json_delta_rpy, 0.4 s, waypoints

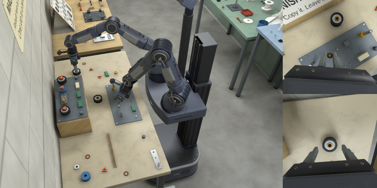R 614 -379 52, 0 0 -100, 0 -100 0, 79. L 387 39 72, 31 -21 -93, -57 -82 0, 19. Camera 551 1184 1304, -18 -68 -71, -97 26 0

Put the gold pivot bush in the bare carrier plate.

{"right": {"position": {"x": 0.0, "y": 0.0, "z": -36.0}, "rotation": {"roll": 0.2, "pitch": 0.0, "yaw": -0.1}}, "left": {"position": {"x": 0.0, "y": 0.0, "z": -14.0}, "rotation": {"roll": 0.0, "pitch": 0.0, "yaw": -0.2}, "grip": 0.01}}
